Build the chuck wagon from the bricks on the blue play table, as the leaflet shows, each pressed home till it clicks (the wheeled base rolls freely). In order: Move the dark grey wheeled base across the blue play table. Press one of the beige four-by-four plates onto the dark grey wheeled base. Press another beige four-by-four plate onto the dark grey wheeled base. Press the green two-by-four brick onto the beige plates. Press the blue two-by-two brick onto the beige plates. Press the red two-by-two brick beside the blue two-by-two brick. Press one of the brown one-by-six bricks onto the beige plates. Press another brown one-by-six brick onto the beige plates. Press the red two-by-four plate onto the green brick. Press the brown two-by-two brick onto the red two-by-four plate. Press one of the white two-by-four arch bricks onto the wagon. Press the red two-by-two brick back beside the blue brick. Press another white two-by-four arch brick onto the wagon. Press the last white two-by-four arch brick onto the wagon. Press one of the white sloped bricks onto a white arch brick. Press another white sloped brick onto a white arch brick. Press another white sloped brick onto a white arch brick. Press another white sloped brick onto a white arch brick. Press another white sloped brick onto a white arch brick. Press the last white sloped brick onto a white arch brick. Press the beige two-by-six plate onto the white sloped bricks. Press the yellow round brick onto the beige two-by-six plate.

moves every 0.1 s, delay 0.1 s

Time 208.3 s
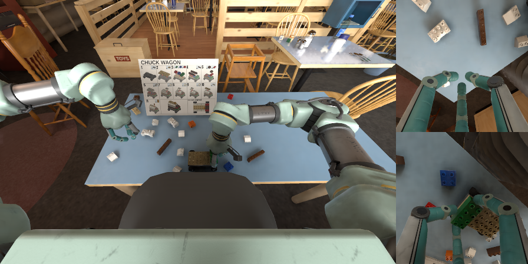C552 R520628318500600500401500485047t500482640i537510645m464506645e591568319 L432608330501600500598499478016t500516646i514492646m487492647e374545289 E500552

hold
R501501499
hold
R502501499
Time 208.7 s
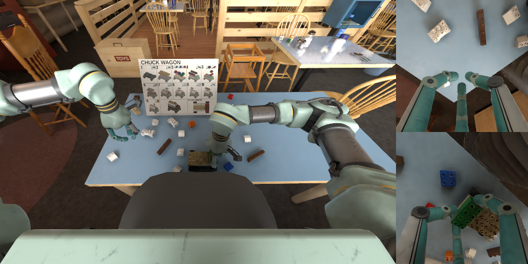C552 R520628319500600500401500485047t500482640i537511645m464506645e591568319 L432608330501600500598499478016t500516646i514492646m487492647e374544289 E500552

R501501499
R501501499
R501501498
R501501498
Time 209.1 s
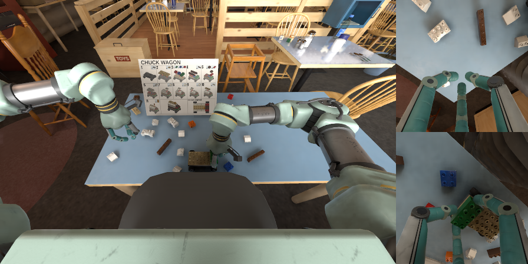C552 R521629319500600500401500485047t500482640i537510645m463506645e591569318 L432608330501600500598499478016t500516646i514492646m487492647e374544289 E500552

hold
R501501498
Ri473495492
hold
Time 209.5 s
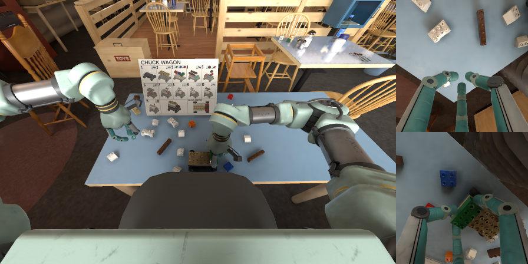C552 R521629319500600500401500485047t500482640i537510645m463506645e591569318 L432608330501600500598499478016t500516646i514492646m487492647e374544289 E500552

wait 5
R501500498
hold
hold
R501499499500500500500
hold
hold
hold
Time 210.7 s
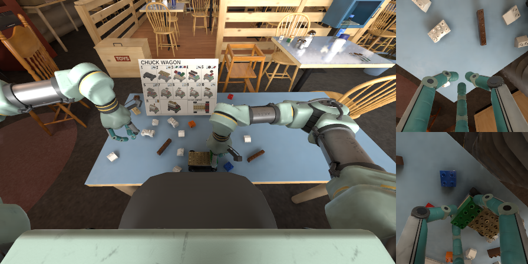C552 R521629319499600499401499486047t500482640i537510645m463506645e591569318 L432608330501600500598499478016t500516646i514492646m487492647e374544289 E500552

Ri474493491m527496491
Rt500494502i479496494m522499494
Rt500479505i494505500m507508500
Rt500468506i508513502m493517502
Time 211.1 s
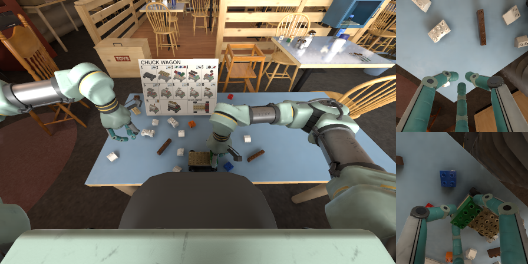C552 R521629319499600499401499486049t500478642i537510645m463506645e591569318 L432608330501600500598499478016t500516646i514492646m487492647e374544289 E500552

Rt500472504i512514502m489518502
Ri513512501m488515501
Ri505507500m494509500
Rm499504500
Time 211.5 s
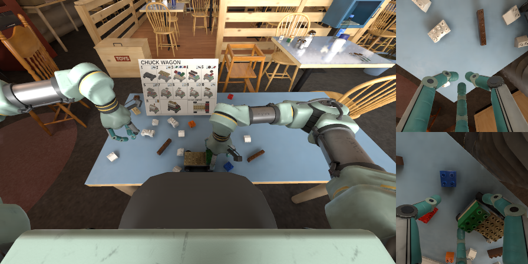C552 R521629319500600499401500486093t500446647i548526647m452526647e591569318 L432608330501600500598499478016t500516646i514492646m487492647e374544289 E500552

Ri499500500m502500500
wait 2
R501497499i499500500
R502494498
R504489498501500499500
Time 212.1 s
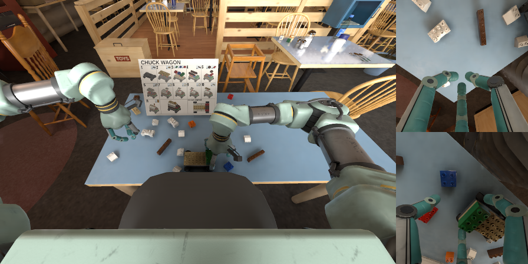C552 R521629319500600499401500485093t500446647i547527647m453527647e591569318 L432608330501600500598499478016t500516646i514492646m487492647e374544289 E500552

R506485498
R507483499
R507482499500500500500
R506485499
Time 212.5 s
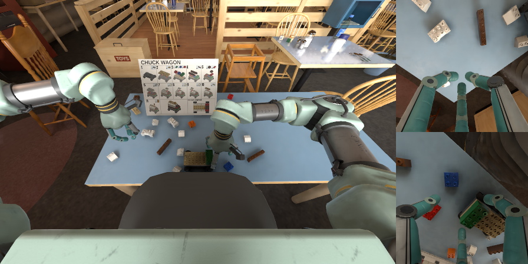C552 R522625318501600500401501486093t500446647i547527647m453527647e592566319 L432608330501600500598499478016t500516646i514492646m487492647e374544289 E500552

R505487499
hold
hold
hold
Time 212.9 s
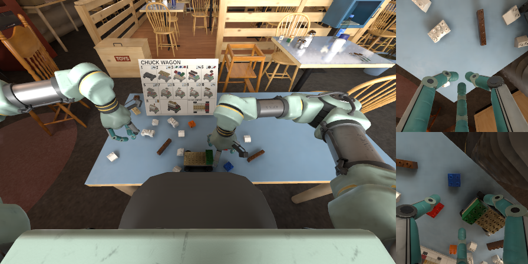C552 R524621318500600500401500485093t500446647i547527647m453527647e594563318 L432608330501600500598499478016t500516646i514492646m487492647e374544289 E500552

hold
R502499498500497500500t500503500i497498500m503498500
R503499497500494500500t500511500i490494500m510494500
R504499496500489500500m510494500
R505498495500484500500t500511500i490494500m510494500
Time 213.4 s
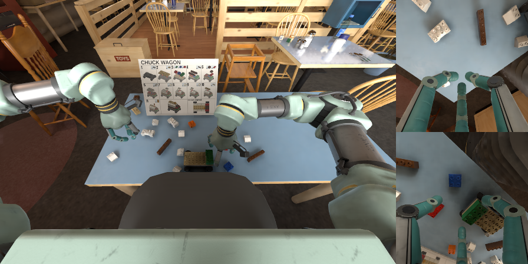C552 R524621318500600500402500482080t500452647i541524647m459524647e594563318 L432608330501600500598499478016t500516646i514492646m487492647e374544289 E500552

R505498494500480500500t500512500i489494500m511494500
R506498493500478500500t500512500i489494500m510494500
R507498493500476500500t500508498i491494498m510495498
R508498492500476500500t500504500i497498500m503498500
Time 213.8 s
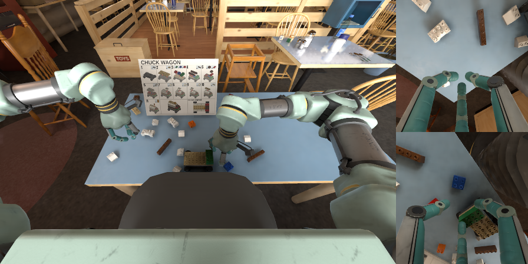C552 R526621316501600500408501462051t500467647i529517647m471517647e595561318 L432608330501600500598499478016t500516646i514492646m487492647e374544289 E500552

R508498493500475500500t500507498i493496497m507496497
R508497493500475500500t500513496i485491494m514491494
R508498493500475500500t500499501i501501501m499501501
R508498492500475500500t500494502
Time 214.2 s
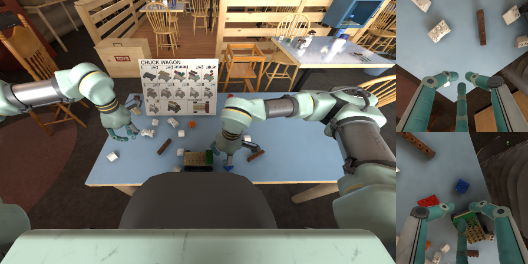C552 R528620314501600500421501439027t500477644i518510643m482510643e597558317 L432608330501600500598499478016t500516646i514492646m487492647e374544289 E500552

R508499492500475500500
R508499492500475500500
R508500492499476500500
R507501492499476500500
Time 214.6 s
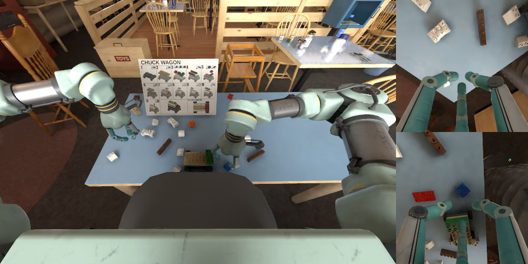C552 R530620312501600500441500420045t500469647i526515647m474515647e600556316 L432608330501600500598499478016t500516646i514492646m487492647e374544289 E500552

R507503493500475500500
R506504494500475500500
R505506495500475500500
R504507496500476500500
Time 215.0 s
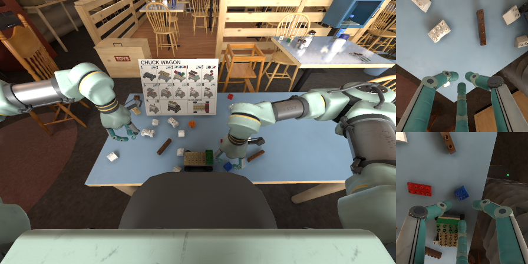C552 R532622310501600500464500407045t500469647i527516647m474516647e601554315 L432608330501600500598499478016t500516646i514492646m487492647e374544289 E500552

R502507497500475500500
R501508498500476500500
R501507499500477500500
R501507500500479500500
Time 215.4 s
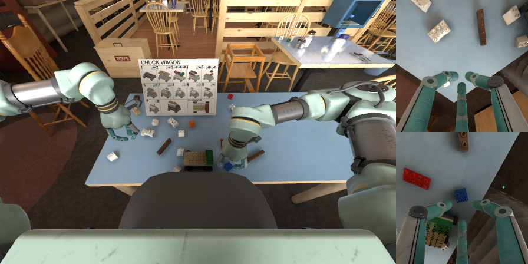C552 R533624310501600500490500401045t500469647i527516647m474516647e602554315 L432608330501600500598499478016t500516646i514492646m487492647e374544289 E500552

R501506500500482501500
R501505499500486500500
hold
R500501499500496500500
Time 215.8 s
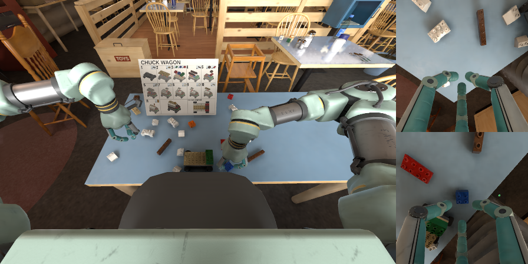C552 R533626310501600500509500400045t500469647i527516647m474516647e601553315 L432608330501600500598499478016t500516646i514492646m487492647e374544289 E500552

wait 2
R501499499
hold
R501500499
R501504499
R500509498
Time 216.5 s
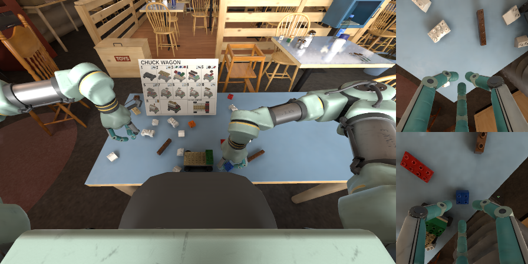C552 R533627310501600500511500401045t500469647i527516647m474516647e601553315 L432608330501600500598499478016t500516646i514492646m487492647e374544289 E500552

R500513498
R500515497500499500500
R500516497
R500517497
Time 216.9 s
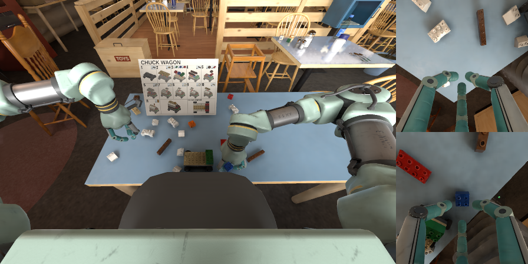C552 R533630310501600499511499401045t500469647i527516647m474516647e601556315 L432608330501600500598499478016t500516646i514492646m487492647e374544289 E500552

R500517498
R501516497
R501510498501500501500
R501505498
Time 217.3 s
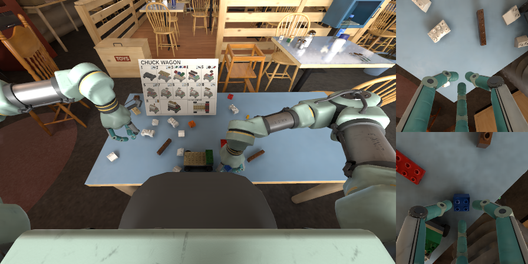C552 R533636309501600499512499401045t500469647i527516647m474516647e600560315 L432608330501600500598499478016t500516646i514492646m487492647e374544289 E500552

hold
hold
hold
R500500500
R500501501
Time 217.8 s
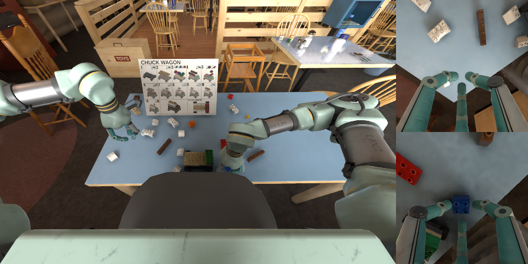C552 R533637309500600500512500401045t500469647i527516647m474516647e601561315 L432608330501600500598499478016t500516646i514492646m487492647e374544289 E500552

hold
hold
hold
hold
Rt500508500i495497500m505497500
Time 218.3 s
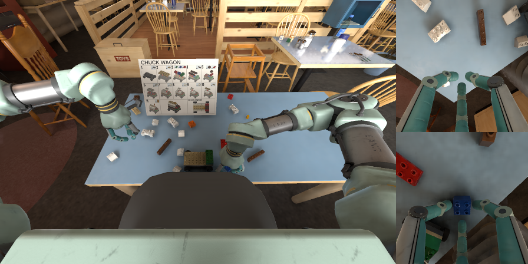C552 R533638309500600500512500401045t500469647i527516647m474516647e601562315 L432608330501600500598499478016t500516646i514492646m487492647e374544289 E500552

Rt500510500
Rt500505500i495497500m505497500
Rt500500499i499499500m505497500
Rt500505498i494496497m504497498
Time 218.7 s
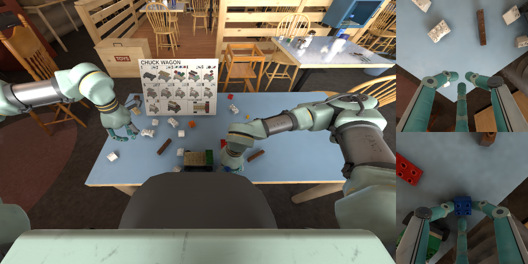C552 R533638309500600500512500401035t500476647i523514647m479513647e601562315 L432608330501600500598499478016t500516646i514492646m487492647e374544289 E500552

Rt500513495i485491493m512493494
Rt500520492i478486488m519489489
Rt500520491i477483487m519489489
Ri481480487m511494493
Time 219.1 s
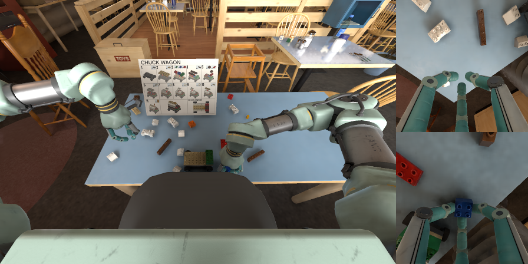C552 R533638309500600500512500401022t500479646i518517646m490506642e601562315 L432608330501600500598499478016t500516646i514492646m487492647e374544289 E500552

Rt500515493i485481490m506496496
Rt500511496i490484494m501500500
Rt500508497i494485495m499501501
Rt500507497i496486496m498502501
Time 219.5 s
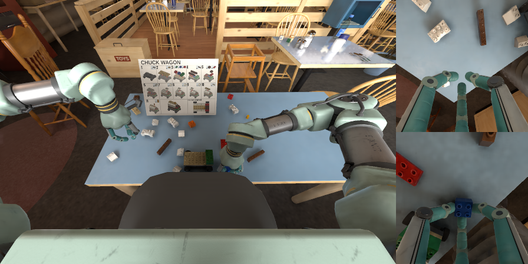C552 R533638309500600500512500401023t500478646i519516646m489506642e601562315 L432608330501600500598499478016t500516646i514492646m487492647e374544289 E500552

Rt500506498i497487497m497503502
Ri496490497m497501501
Rt500506498m498501501
Ri495493497m498500500
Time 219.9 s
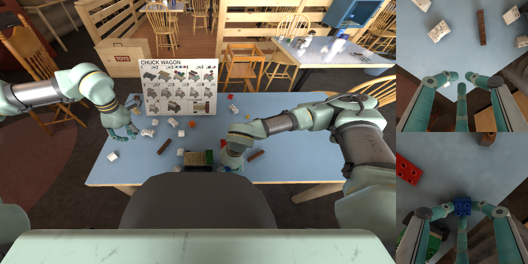C552 R533638309500600500512500401028t500477647i522513647m486508644e601562315 L432608330501600500598499478016t500516646i514492646m487492647e374544289 E500552

hold
Rm499501500
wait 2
R500493499
R500487498
R500477499500504500500
R500469499500508500500
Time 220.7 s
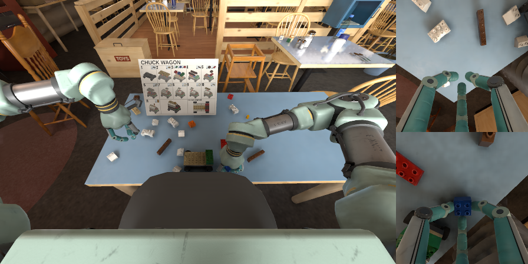C552 R533637309500600500512500401029t500477647i523513647m485509644e601561315 L432608330501600500598499478016t500516646i514492646m487492647e374544289 E500552

R497462500500513500500
R492460501500516500500
R482466504500517500500
R472475507500518500500
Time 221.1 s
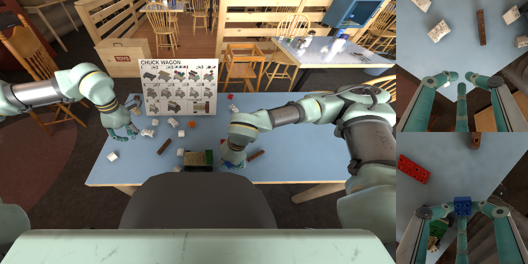C552 R532626309500600500501500400029t500477647i523513647m485509644e601555316 L432608330501600500598499478016t500516646i514492646m487492647e374544289 E500552

R464485509500518500500
R459492510500518500500
R457496510500518500500
R456499511500518500500
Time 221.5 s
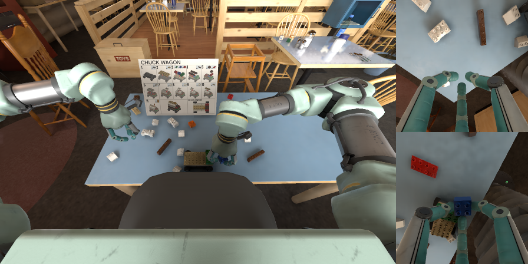C552 R522620312500600500481500402029t500477647i523513647m485509644e591554320 L432608330501600500598499478016t500516646i514492646m487492647e374544289 E500552

R456499511500518500500
R457500512500518500500
R460503511500517501500
R465508510500515501500
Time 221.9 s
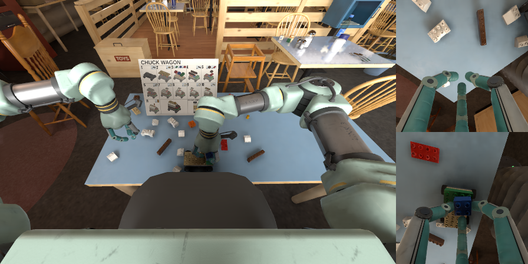C552 R508620316501600500463500407029t500477647i523513647m485509644e577556325 L432608330501600500598499478016t500516646i514492646m487492647e374544289 E500552

R476513506500511501500
R487515503
R496512500
hold
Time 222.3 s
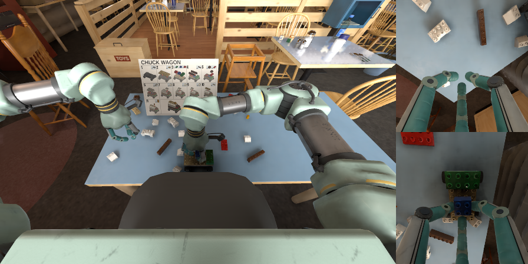C552 R499624318500600499450499413029t500477647i523513647m485509644e569560326 L432608330501600500598499478016t500516646i514492646m487492647e375544289 E500552

R501502499501500500500
hold
R500499499
hold
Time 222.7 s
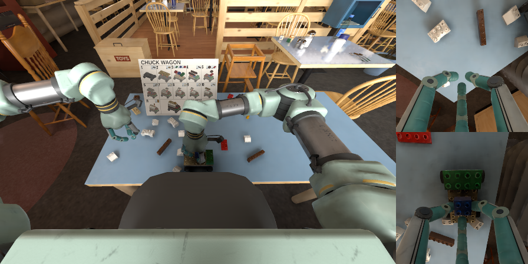C552 R499626318500600500450500414029t500477647i523513647m485509644e568562326 L432608330501600500598499478016t500516646i514492646m487492647e374544289 E500552

hold
R501499500
R502501499
R502502499500501500500
R502503499
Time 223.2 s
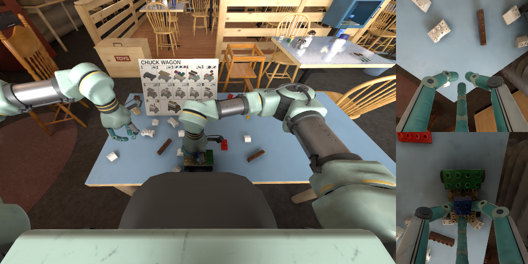C552 R499626319500600500450500414029t500477647i523513647m485509644e568562326 L432608330501600500598499478016t500516646i514492646m487492647e375544289 E500552

R501502499
hold
hold
hold
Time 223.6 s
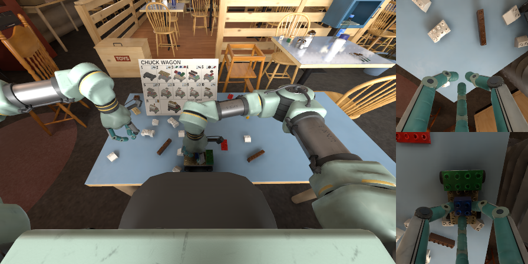C552 R499627319500600500449500414029t500477647i523513647m485509644e569562326 L432608330501600500598499478016t500516646i514492646m487492647e375544289 E500552

hold
hold
R501499498500501500500
hold
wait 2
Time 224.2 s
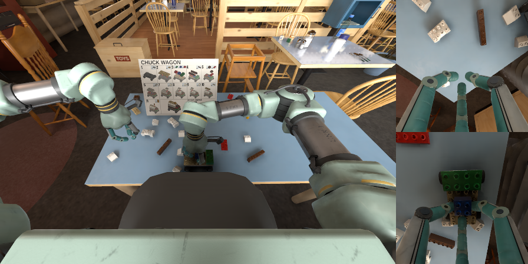C552 R499627318500600500448500414029t500477647i523513647m485509644e569563326 L432608330501600500598499478016t500516646i514492646m487492647e375544289 E500552

R501500499
hold
R501501499
Rt500507497i495493498m500499500
hold
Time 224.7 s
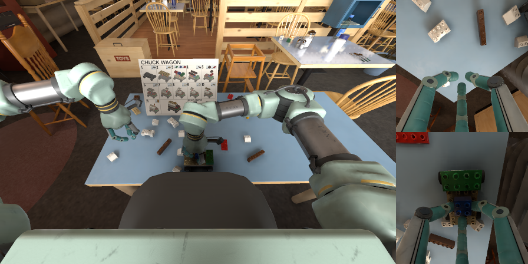C552 R499627318500600500448500414029t500477647i523513647m485509644e569563326 L432608330501600500598499478016t500516646i514492646m487492647e375544289 E500552

R501500499
hold
R501501499
R500501499
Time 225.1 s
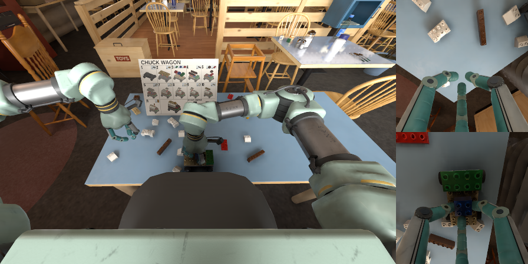C552 R499628318500600500448500414028t500478646i523514647m485508644e569563326 L432608330501600500598499478016t500516646i514492646m487492647e375544289 E500552

hold
R500501499
R501502499
hold
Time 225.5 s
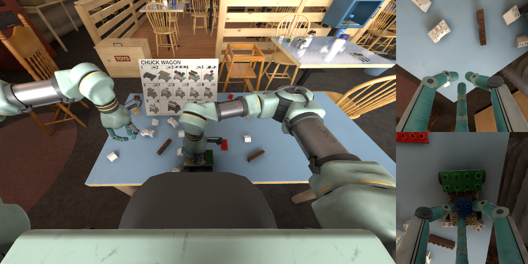C552 R499628318501600500448500414028t500478646i523514647m485508644e568563326 L432608330501600500598499478016t500516646i514492646m487492647e375544289 E500552

R501499499
hold
hold
R501499499
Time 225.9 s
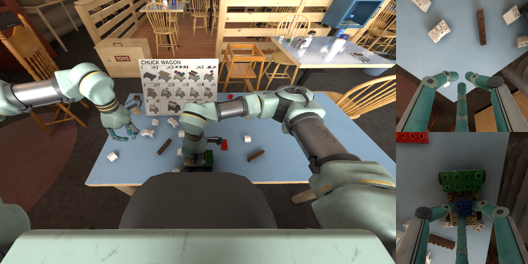C552 R499628318501600500448500414028t500478646i523514647m485508644e568563326 L432608330501600500598499478016t500516646i514492646m487492647e375544289 E500552

hold
hold
R501500499t500509496i489490495m504498498
R501501499t500511496i486489494m507497497
Ri486489493m506497497
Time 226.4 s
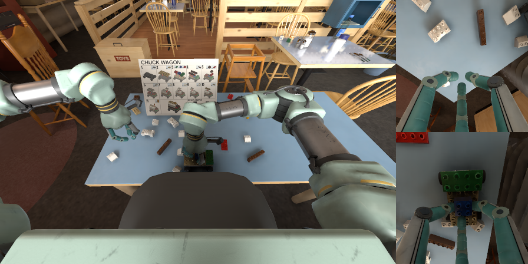C552 R499628318501600500448500414028t500478646i523514647m486508643e568563326 L432608330501600500598499478016t500516646i514492646m487492647e375544289 E500552

R501502499i487488494
hold
R501503499
hold
R501504499
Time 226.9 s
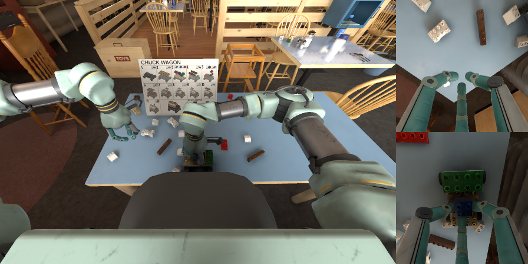C552 R499628319500600500448500414024t500479646i522515647m490506641e568563326 L432608330501600500598499478016t500516646i514492646m487492647e375544289 E500552

hold
R501505498i488487494
R501506498
hold
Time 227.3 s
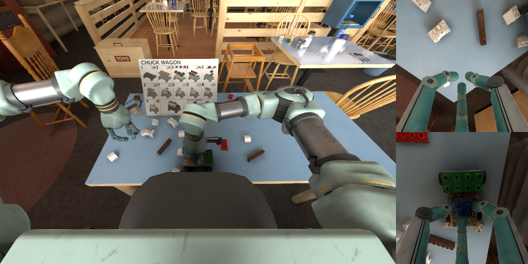C552 R499628319501600500448500414023t500479646i522515647m490506641e568563326 L432608330501600500598499478016t500516646i514492646m487492647e375545289 E500552

R502506498
R502507498
Ri489486494m502500500
hold
